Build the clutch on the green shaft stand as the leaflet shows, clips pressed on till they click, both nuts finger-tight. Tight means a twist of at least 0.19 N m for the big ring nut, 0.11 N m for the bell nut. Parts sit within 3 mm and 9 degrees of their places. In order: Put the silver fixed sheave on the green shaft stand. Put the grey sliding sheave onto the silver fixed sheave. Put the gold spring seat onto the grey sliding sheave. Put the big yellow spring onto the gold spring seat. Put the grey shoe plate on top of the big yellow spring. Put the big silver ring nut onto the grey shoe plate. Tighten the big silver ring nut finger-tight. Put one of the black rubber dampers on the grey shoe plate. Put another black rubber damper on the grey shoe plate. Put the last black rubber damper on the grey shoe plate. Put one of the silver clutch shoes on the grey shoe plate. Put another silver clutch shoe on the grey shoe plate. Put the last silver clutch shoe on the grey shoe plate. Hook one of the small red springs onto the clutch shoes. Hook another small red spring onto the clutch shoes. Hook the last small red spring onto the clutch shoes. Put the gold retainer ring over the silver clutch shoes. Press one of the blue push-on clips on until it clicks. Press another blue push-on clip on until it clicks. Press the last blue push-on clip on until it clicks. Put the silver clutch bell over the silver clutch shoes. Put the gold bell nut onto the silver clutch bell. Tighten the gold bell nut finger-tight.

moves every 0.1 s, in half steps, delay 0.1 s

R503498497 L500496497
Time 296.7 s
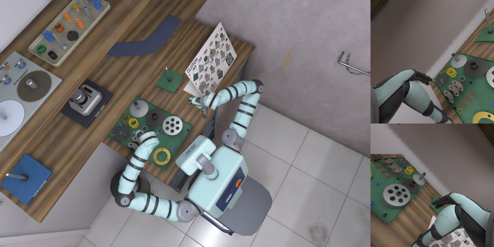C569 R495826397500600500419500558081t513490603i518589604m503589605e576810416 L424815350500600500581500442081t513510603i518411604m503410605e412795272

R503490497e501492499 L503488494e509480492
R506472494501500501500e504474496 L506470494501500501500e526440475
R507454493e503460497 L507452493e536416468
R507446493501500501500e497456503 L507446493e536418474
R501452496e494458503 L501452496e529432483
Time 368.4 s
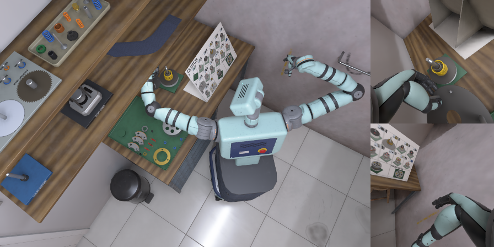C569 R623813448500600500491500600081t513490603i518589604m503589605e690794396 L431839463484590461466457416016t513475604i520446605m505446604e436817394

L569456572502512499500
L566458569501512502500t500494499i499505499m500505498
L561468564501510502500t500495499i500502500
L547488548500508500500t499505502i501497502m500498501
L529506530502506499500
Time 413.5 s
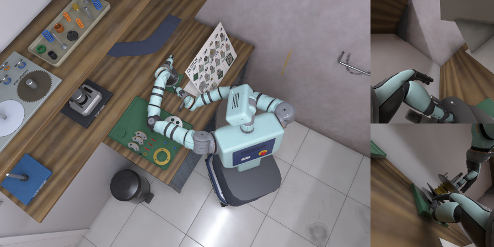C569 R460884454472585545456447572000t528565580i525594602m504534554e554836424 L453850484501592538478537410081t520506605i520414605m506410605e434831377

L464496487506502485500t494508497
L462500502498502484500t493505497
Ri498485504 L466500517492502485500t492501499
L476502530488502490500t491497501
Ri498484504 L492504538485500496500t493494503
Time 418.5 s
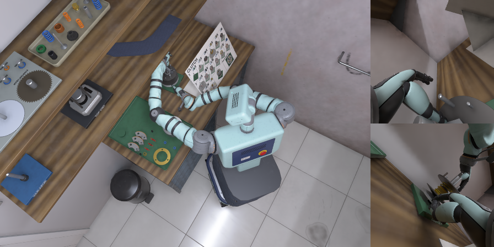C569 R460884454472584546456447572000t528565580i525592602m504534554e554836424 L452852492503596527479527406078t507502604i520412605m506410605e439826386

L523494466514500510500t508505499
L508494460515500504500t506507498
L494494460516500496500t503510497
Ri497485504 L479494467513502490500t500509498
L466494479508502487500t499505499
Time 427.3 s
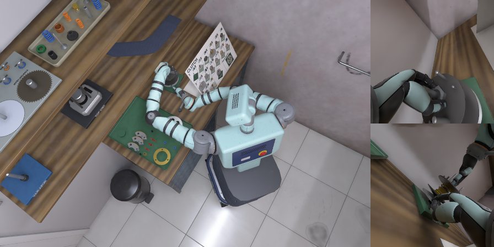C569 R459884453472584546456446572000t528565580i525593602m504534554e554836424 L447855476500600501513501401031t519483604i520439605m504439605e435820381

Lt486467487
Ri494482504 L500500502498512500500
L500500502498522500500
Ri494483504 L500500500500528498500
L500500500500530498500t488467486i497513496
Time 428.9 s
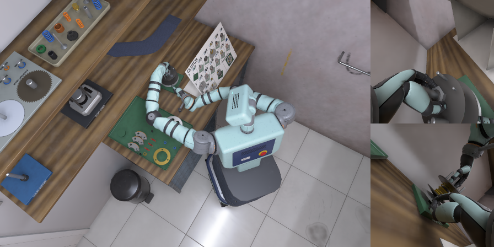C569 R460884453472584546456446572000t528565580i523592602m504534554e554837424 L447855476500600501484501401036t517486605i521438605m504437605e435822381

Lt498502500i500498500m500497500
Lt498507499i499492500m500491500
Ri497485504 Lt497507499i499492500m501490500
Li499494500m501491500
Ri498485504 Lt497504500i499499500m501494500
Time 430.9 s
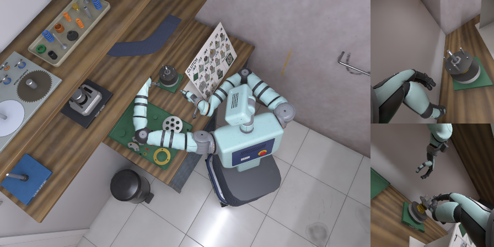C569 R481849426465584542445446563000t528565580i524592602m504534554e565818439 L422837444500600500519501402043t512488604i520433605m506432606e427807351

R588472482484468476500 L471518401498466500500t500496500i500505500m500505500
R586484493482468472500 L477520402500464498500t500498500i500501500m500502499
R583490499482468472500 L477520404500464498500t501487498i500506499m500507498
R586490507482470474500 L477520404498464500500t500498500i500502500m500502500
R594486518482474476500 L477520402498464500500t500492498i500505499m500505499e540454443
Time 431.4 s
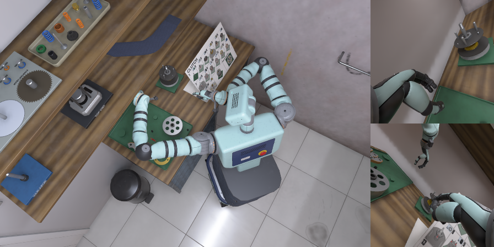C569 R506844422476596517417471547000t528565580i524592602m504534554e593810453 L412844415500600501553501415025t513477603i520440605m506440604e435790322

R598482532485484484500 L477520402498466500500t499505501i500499501m500499501e541460449
R596480546493500493500 L479520404498466500500e542464457
R590480557500512498500 L479520404498464498500
R585478566503518504500 L477520404500464498500
R584476570505522505500 L477520402500464500500
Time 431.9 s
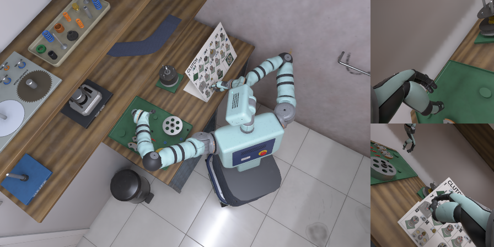C569 R531839434481597512416478549000t528565580i524592602m504534554e625808454 L405850389500600501579500438030t512482604i520439606m506440605e448779309

R582476570505524507500 L477520402498464500500
R581478569505524507500 L478518410498466500500
R583478568505524507500 L484516423498472500500e518492487
R587478566505524507500 L490512445498480500500
R590482557505524505500 L494502475
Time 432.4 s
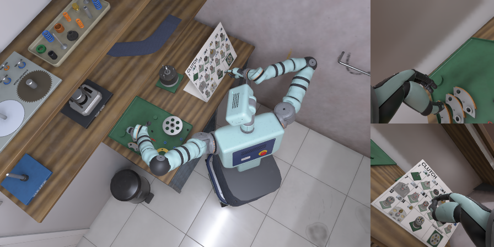C569 R552834451478595520429470563000t528565580i524592602m504534554e648807446 L399855368500600501592500461030t512482604i520439606m506440605e455774304

R594484548502524502500 L499498494
R599486539500524500500
R604488529498526498500
R604490521495524497500 L502496498
R606492516495524497500
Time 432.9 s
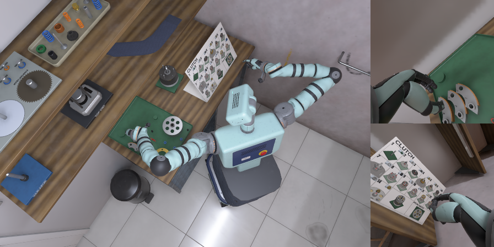C569 R582830463482595525447470579000t528565580i524592602m504534554e675797417 L399856367500600500593500463030t512482604i520439606m506440605e456774304

R606490516495524497500
R599490515495522495500
R585492513495520495500
R558496509498514498500e507488452
R529498506
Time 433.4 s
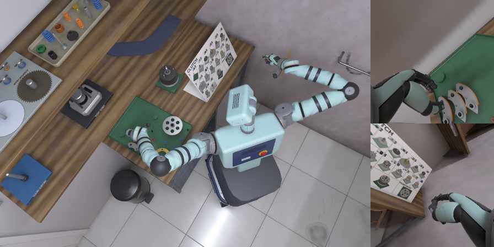C569 R605829466489596524462474589000t528565580i524592602m504534554e680787392 L399856366500600500593500463030t512482604i520439606m506440605e456774304

R508496501500502498500
hold
R500498498
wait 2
R500498498 L500498498
hold
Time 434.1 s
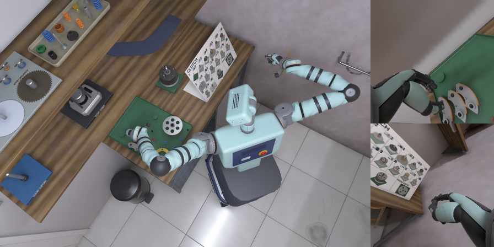C569 R606829466490597524462474589000t528565580i524592602m504534554e680787392 L399856366500600500593500463030t512482604i520439606m506440605e456774304

hold
hold
R501494496 L502494498
R501482496e497478494 L501482496e502472512
R503466495502500502500e497456494 L501466496e501448518
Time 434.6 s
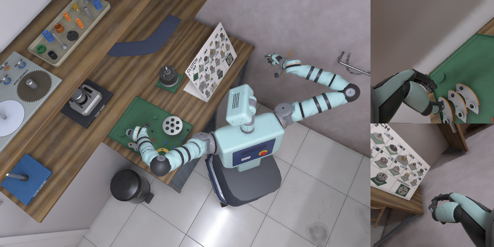C569 R606828466490597524462474589000t528565580i524592602m504534554e680786391 L399854366500600500593500463030t512482604i520439606m506440605e456772305

R503454495e499446496 L501454496502498502500e496438513
R503446493e500446502 L503448495e497438509
R501444496e501452504 L502444498e499442506
R500452500e503460508 L500450500e496452503
R500458502e505468509 L500458500e494458499
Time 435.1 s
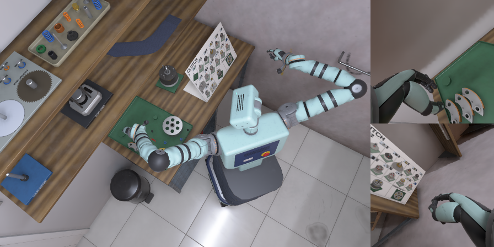C569 R606814465489596525462473589000t528565580i524592602m504534554e680772391 L399841366500600501593501464030t512482604i520439606m506440605e456755307

R500460500e505470509 L502460500e491460497
R502460498e505470509 L502460500e491460497
R504458497e505472509 L500456498e491460497
R502458498e506476511 L500456498e491462497
R500460500e506478513 L502458498e493462497
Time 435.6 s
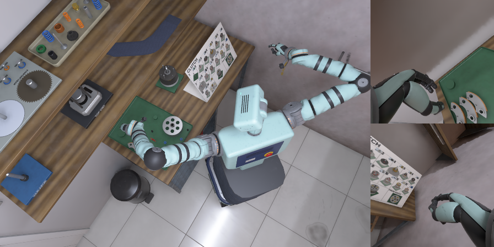C569 R606803465489596525462473589000t528565580i524592602m504534554e682764393 L399830366500600501593501464030t512482604i520439606m506440605e455744306

R500462502e504478514 L502460500e492462499
R500466502500500498500e504480512 L500466502e488464500
R502476500e504484512 L500476500498500498500e488470502
R500490500500500500500 Le493484507
hold
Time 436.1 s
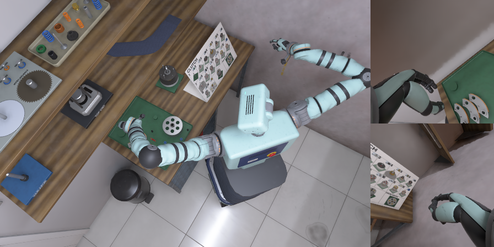C569 R606796466490597524462474589000t528565580i524592602m504534554e683759396 L399823366500600499593499464030t512482604i520439606m506440605e452736306

hold
R502494498500500500500
hold
L502498498t500497500i500503500m500502500
L511516504500508500500t501495499i500504499
L520540513500514500500t500498500i500503500
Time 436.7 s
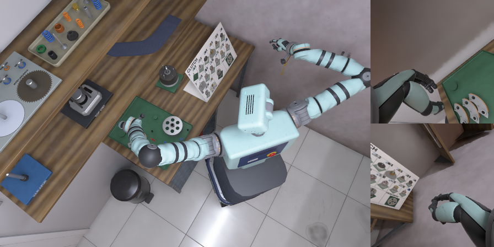C569 R606797466490597524462474589000t528565580i524592602m504534554e683760396 L399824367500600500593500463028t512481604i520441606m506440605e451737307

L530564522502520500500t500496499i500503499m500502499
L536580527502526502500t501490498i500505499m500505498
L539586528502528502500t500500501i500499500m500501500
L539586528500528500500t500503501m500499501
L541586528500528500500
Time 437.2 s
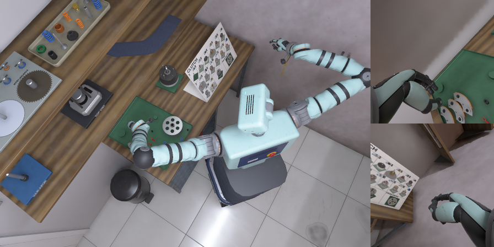C569 R606797466490597524462474589000t528565580i524592602m504534554e683760396 L408845374500600500582500443018t513475604i520444605m506444604e440752308

L541584528502526500500i500499500
L539584528502526500500
L536584527500526502500
L532576521500522502500
L522564515502516500500
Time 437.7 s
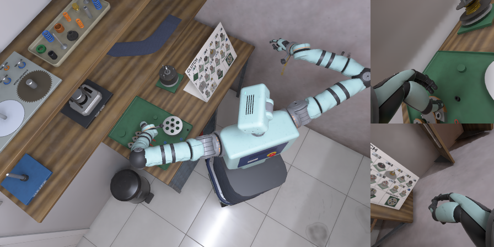C569 R606796466490597524462474589000t528565580i524592602m504534554e683760396 L418869382500600500566500425024t513479604i520442605m506442605e432773313

L513538506
hold
hold
hold
hold
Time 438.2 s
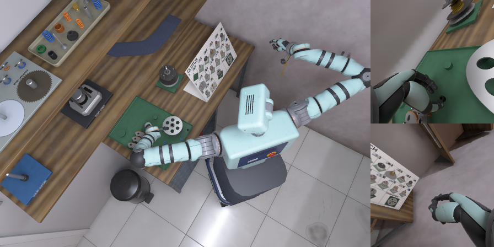C569 R606796466490597524462474589000t528565580i524592602m504534554e683759396 L420876383500600501562501421024t513479604i520442605m506442605e431778314

hold
L500496500
L498496500
L500496500
hold
hold
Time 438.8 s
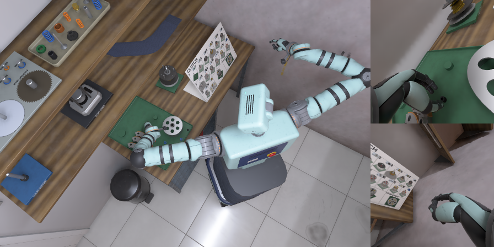C569 R606796466490597524462474589000t528565580i524592602m504534554e683760396 L420876383500600501562501421024t513479604i520442605m506442605e431778314

L502512498
L502528498
L500530500498500500500
L500524500
L502512498
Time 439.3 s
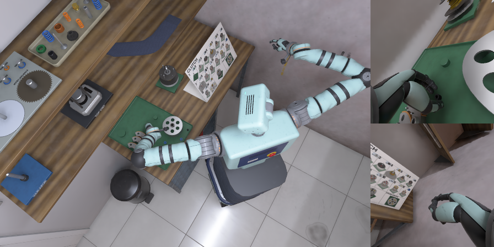C569 R606796466490597524462474589000t528565580i524592602m504534554e683760396 L420882384500600500562500421024t513479604i520442605m506442605e430784315

hold
hold
Lt500497500i500502500m500503500
Lt500495500i500504500m500505500
Lt500495500i500504500m500505500
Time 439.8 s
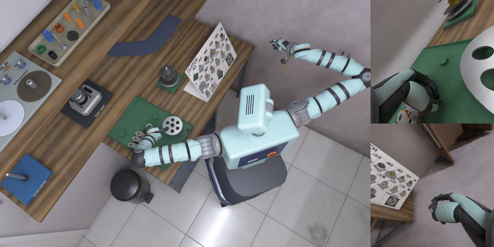C569 R606796466490597524462474589000t528565580i524592602m504534554e683759396 L420883383500600500562500421022t513478604i520443605m506444605e430784315

Lt500496500i500504500m500505500
Lt500496500i500504500m500505500
Lt500496500i500505500m500505500
Lt500496500i500505500m500505500
Li500505500
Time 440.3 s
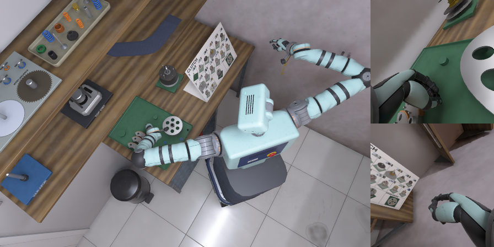C569 R606796466490597524462474589000t528565580i524592602m504534554e683760396 L420883383500600500562500421008t513472605i520451605m506451606e430784315

Lt500501500i500505500m500500499
Li500505500
Lt500497499i500502500m500502499
Lt500491498i499501499m500505499
Lt501489497i499501499m499506499
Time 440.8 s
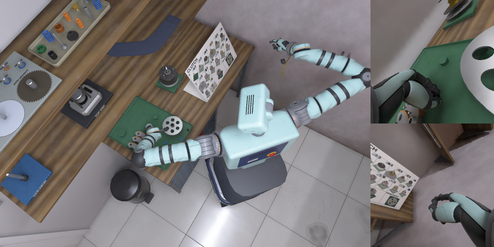C569 R606796466490597524462474589000t528565580i524592602m504534554e683760396 L420883383500600500562500421006t513472605i520455606m506452605e430784315

L500494500i499502498
L501476504500502500500i499504498
L504458514500504500500t500491497m500505497
L510456541502508500500m500506497
L515462571502512500500
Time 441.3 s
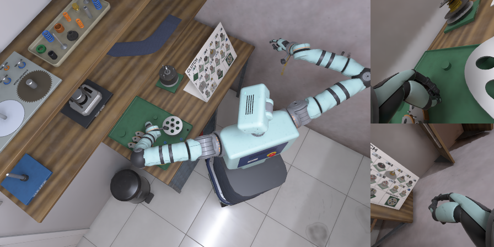C569 R606796466490597524462474589000t528565580i524592602m504534554e683760396 L421876388500600500559500419004t514470604i520454605m505453606e430781316

L517464586500514500500
L518464590500516500500
L516466593500516500500
L518466592500516500500t499491497
L518464592500516500500e499516561
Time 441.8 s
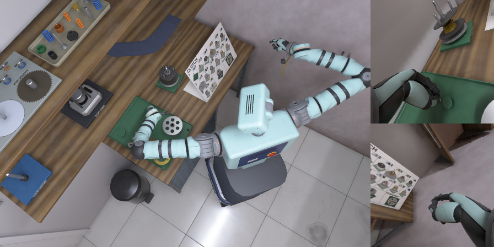C569 R606796466490597524462474589000t528565580i524592602m504534554e683759396 L426868413500600499547499412004t514470604i520454605m505453606e429786329

L518464592502516500500t499490497m500507497e502512564
L518464592502516500500e505512570
L520466592500516502500m500507496
L518464592502516502500t500489496
L518464592502516500500
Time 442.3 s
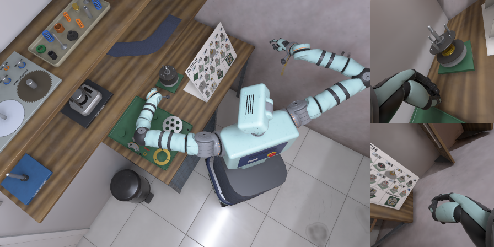C569 R606796466490597524462474589000t528565580i524592602m504534554e683759396 L431859439500600500533500405004t513470604i520454605m506453605e431790348

L518466592502516500500
L518466590502516502500
L518466590500516502500
L518468588500516500500
L512486567502512500500
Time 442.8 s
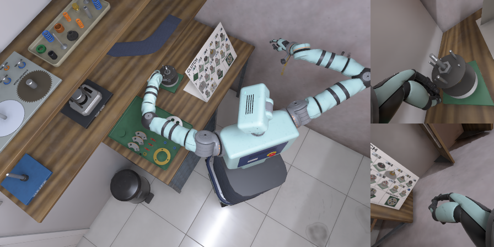C569 R606796466490597524462474589000t528565580i524592602m504534554e683759396 L436851465501600499517499401004t513470604i520454605m506452605e440793370

L508506541502506502500
L503508518502502502500
L500502502
hold
hold
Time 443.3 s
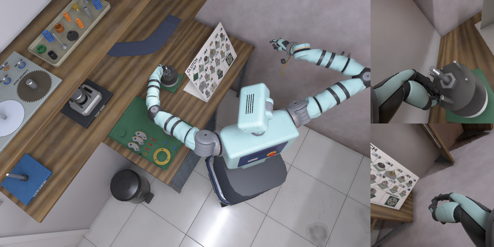C569 R606796466490597524462474589000t528565580i524592602m504534554e683759395 L437852471500600500514500401004t513470604i520454605m506452605e444795375

hold
hold
L496498503t499490497m499508496
L495496505
L496496503
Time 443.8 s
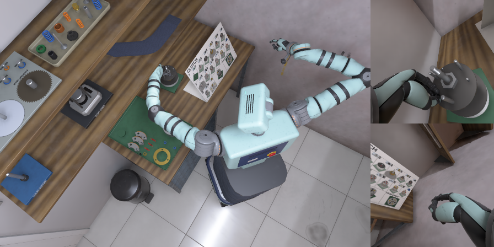C569 R606796466490597524462474589000t528565580i524592602m504534554e683759395 L436852472500600500514500401004t513470604i520454605m505453605e445795376

hold
hold
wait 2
L500498498
L500498500500500502500
hold
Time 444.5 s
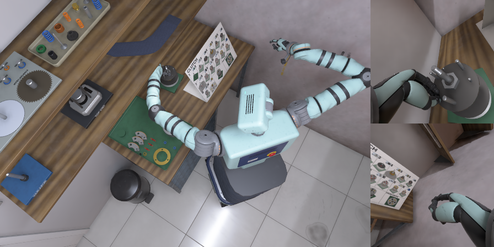C569 R606796466490597524462474589000t528565580i524592602m504534554e683759395 L436852472500600500514500401004t513470604i520454605m505453605e445796377

hold
L502502498
L500506498
hold
hold
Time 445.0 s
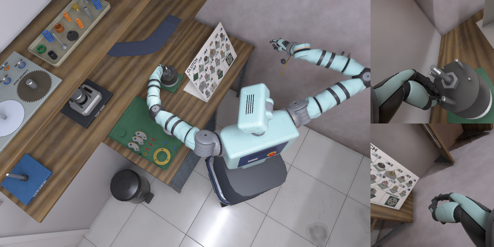C569 R606796466490597524462474589000t528565580i524592602m504534554e683759395 L436853472499600500514500401004t513470604i520455605m505453605e445796377

hold
L502494498
L502488498
hold
hold
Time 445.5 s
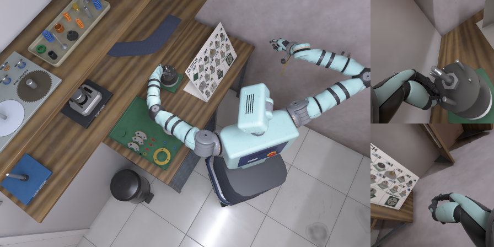C569 R606796466490597524462474589000t528565580i524592602m504534554e683759395 L436852472499600500514500401004t513470605i520455605m505453605e445795377

hold
L499496496
hold
L499496496
Li500502500m499509496
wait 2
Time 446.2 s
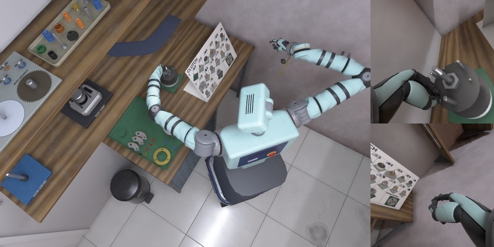C569 R606796466490597524462474589000t528565580i524592602m504534554e683759395 L436852472499600500514500401004t513470604i520454605m505453605e445795376

L501498496
L502500498500500498500t498491497m500507496
L502500498t498493498i499502499m500506497
hold
L502502498
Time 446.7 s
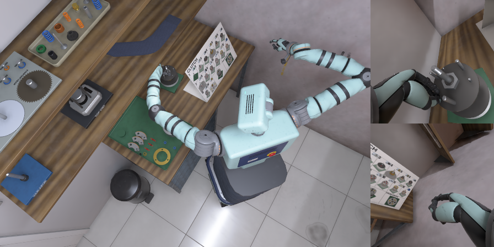C569 R606796466490597524462474589000t528565580i524592602m504534554e683759395 L436852472500600500514500401004t513470605i520455605m504453605e445796376

L502506498i500501499
hold
hold
hold
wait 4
L502504498
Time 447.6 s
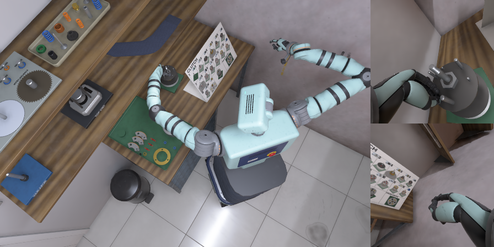C569 R606796466490597524462474589000t528565580i524592602m504534554e683759395 L436854472500600500514500401004t512471605i520454605m504453605e445796377

L502512498
hold
hold
Lt499491497
Lt499492497
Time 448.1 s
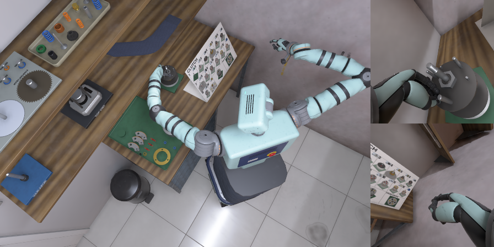C569 R606796466490597524462474589000t528565580i524592602m504534554e683759395 L436855472500600500514500401004t512470605i520454605m504453605e446797377

Lt499494498m500505498
Lt500498499i500501500m500502499
Lt500501500i500499500m500499500
Lt500501500i500498500m500499500
Lt500502500i500497500m500498500
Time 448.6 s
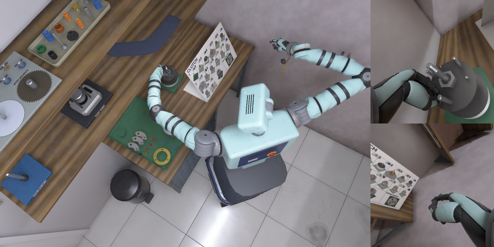C569 R606796466490597524462474589000t528565580i524592602m504534554e683759395 L436855472500600500514500401006t513471604i520454605m504452605e446797377

Lt500503500i500497500m500498500
Lt500506500i500494500m500494500
Lt500507500i500494500m500492500
Lt500507500i500495500m501492500
Li500497501m501494500
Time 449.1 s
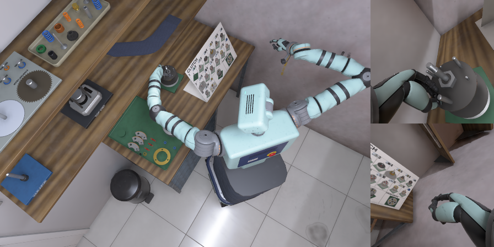C569 R606796466490597524462474589000t528565580i524592602m504534554e683759395 L436855472500600500514500401018t513476604i520447605m504445605e446797377

L500494498t500504500
L500470498m501498500
L501442496t500499500m500499500
L508428485500502500500t501492499i499503499m500503499e483458480
L515430467500506500500t501489498i499504498m499505499
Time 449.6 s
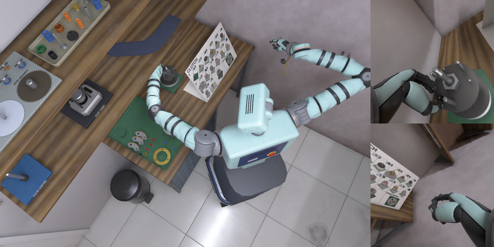C569 R606796466490597524462474589000t528565580i524592602m504534554e683759395 L437848471500600500514500401024t513480604i520445606m506441605e443792375

L529464441500510500500t500493499i500502499m500503499
L540506417500514498500t500501500i500497500m500500501
L544526406500516498500t499507501i501494501m500498501
L546532404500516498500
L546532406500516498500
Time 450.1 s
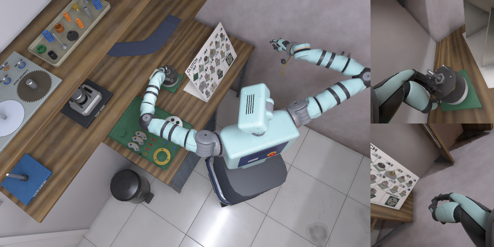C569 R606796466490597524462474589000t528565580i524592602m504534554e683759396 L446845452499600501503501400020t513476604i520444605m505443605e433787355

L546532406498516498500t500502501
L546534406498518498500
L546534406500518498500
L546534406500516498500
L546534406498516498500
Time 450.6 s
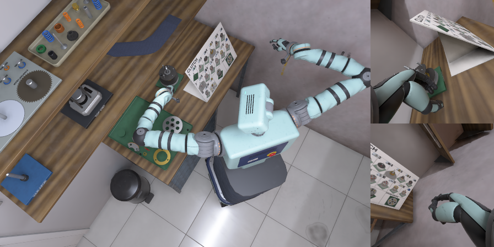C569 R606796466490597524462474589000t528565580i524592602m504534554e683759396 L457855427499600501488501401024t512479605i520442605m505443605e429786337

L546534406498516498500
L548534406500516498500
L548534406500516498500
L546534406498516498500
L546534406498516498500
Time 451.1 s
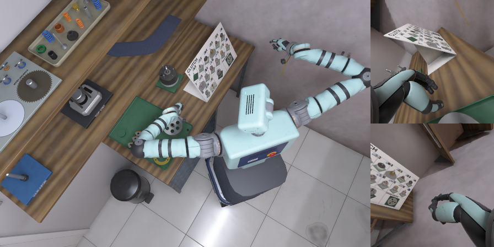C569 R606796466490597524462474589000t528565580i524592602m504534554e683759396 L470864402500600501473501404024t512479605i520442605m505443605e429784323

L543534410500516498500
L534542432500512500500e502516475
L524546456498508500500e500528490
L511530478e499520494
Le500506500
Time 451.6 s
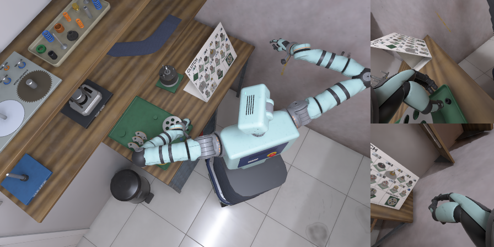C569 R606796466490597524462474589000t528565580i524592602m504534554e683760396 L478876384500600501463501407024t512479605i520442605m505443605e430789317

hold
hold
L502512498
L500528498
L500530498
